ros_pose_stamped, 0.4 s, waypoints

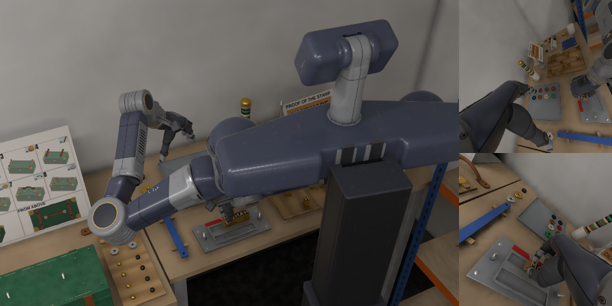R 341 177 853, 0 0 -100, 98 22 0, 4, tips 16 33 124, 16 59 125, 7 45 63, -10 43 56, -22 42 50. L 403 302 1106, 0 0 -100, -63 78 0, 96, tips 15 12 123, 21 -106 124, 4 -106 125, -13 -107 122, -28 -104 102. Base. Camera -804 438 2147, 73 -17 -66, -23 -97 0
right_pose: {position: {x: 0.3414, y: 0.1766, z: 0.8529}, orientation: {x: -0.626, y: -0.780, z: 0.002, w: 0.001}}
right_gripper: {position: 0.0039}
right_thumb: {thumb_x: 0.0158, thumb_y: 0.0331, thumb_z: 0.1237}
right_index: {index_x: 0.0162, index_y: 0.0590, index_z: 0.1250}
right_middle: {middle_x: 0.0069, middle_y: 0.0451, middle_z: 0.0631}
right_ring: {ring_x: -0.0102, ring_y: 0.0430, ring_z: 0.0557}
right_little: {little_x: -0.0220, little_y: 0.0418, little_z: 0.0505}
left_pose: {position: {x: 0.4035, y: 0.3017, z: 1.1056}, orientation: {x: 0.331, y: -0.943, z: 0.000, w: 0.002}}
left_gripper: {position: 0.0960}
left_thumb: {thumb_x: 0.0150, thumb_y: 0.0120, thumb_z: 0.1231}
left_index: {index_x: 0.0211, index_y: -0.1057, index_z: 0.1242}
left_middle: {middle_x: 0.0040, middle_y: -0.1062, middle_z: 0.1253}
left_ring: {ring_x: -0.0126, ring_y: -0.1069, ring_z: 0.1215}
left_little: {little_x: -0.0282, little_y: -0.1044, little_z: 0.1022}
base: {forward: 0.0000, left: 0.0000, turn_left: 0.000}

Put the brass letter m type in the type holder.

right_pose: {position: {x: 0.3423, y: 0.1745, z: 0.8535}, orientation: {x: -0.628, y: -0.779, z: 0.001, w: -0.001}}
right_gripper: {position: 0.0000}
right_thumb: {thumb_x: 0.0172, thumb_y: 0.0451, thumb_z: 0.1198}
right_index: {index_x: 0.0180, index_y: 0.0464, index_z: 0.1207}
right_middle: {middle_x: 0.0068, middle_y: 0.0446, middle_z: 0.0633}
right_ring: {ring_x: -0.0105, ring_y: 0.0424, ring_z: 0.0561}
right_little: {little_x: -0.0216, little_y: 0.0418, little_z: 0.0504}
left_pose: {position: {x: 0.4035, y: 0.3015, z: 1.1056}, orientation: {x: 0.332, y: -0.943, z: 0.000, w: 0.003}}
base: {forward: 0.0000, left: 0.0001, turn_left: 0.000}
